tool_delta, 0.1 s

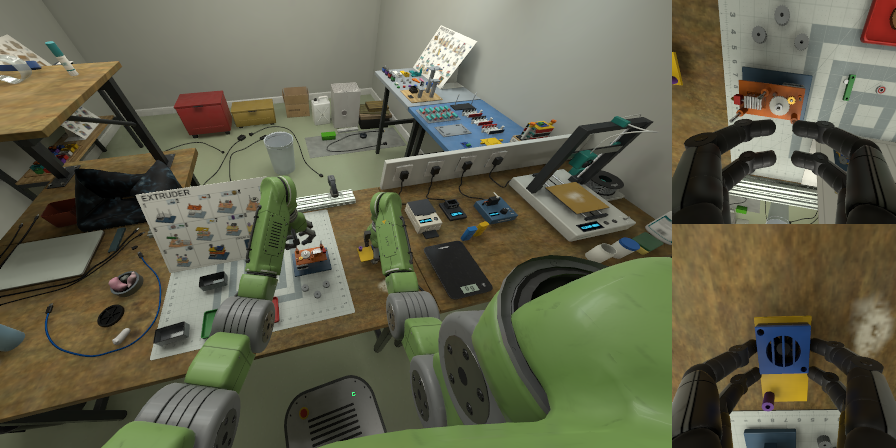R 146 744 470, 0 100 0, 22 0 -97, 54, tips 18 -35 146, 18 35 146, -18 35 146, -18 -35 146. L -130 651 452, 7 99 9, -95 9 -31, 16, tips 18 15 131, 18 -16 131, -18 -15 130, -18 16 131. Base. Camera 787, 0 78 63, 100 0 0

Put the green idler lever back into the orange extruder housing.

R500500500500500500485t500507499i500490498m500490498r500510498 L507544496496503502499t500500500i500500500m500500500r500500500 B500500500
